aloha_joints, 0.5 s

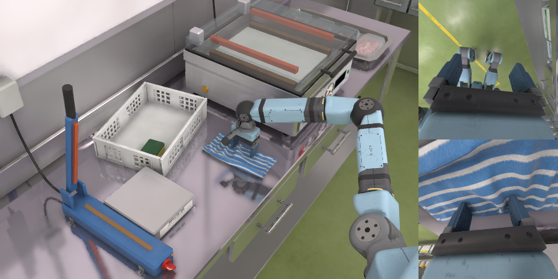R joints 51 113 -70 87 106 -75 -71, 279 -863 864, 0 0 -100, 71 -70 0, 73. L joints 89 9 -64 86 87 -115 76, 575 -13 1031, 0 0 -100, 0 -100 0, 94. Torso joints 120. Camera 609 420 2071, -11 -74 -66, -99 15 1
[1.548, 0.156, -1.124, 1.499, 1.512, -2.011, 1.325, 1.00, 0.891, 1.978, -1.216, 1.520, 1.844, -1.314, -1.236, 0.78, 0.120]

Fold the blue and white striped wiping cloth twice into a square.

[1.549, 0.154, -1.125, 1.497, 1.512, -2.012, 1.325, 1.00, 0.891, 1.973, -1.223, 1.514, 1.849, -1.313, -1.240, 0.84, 0.119]
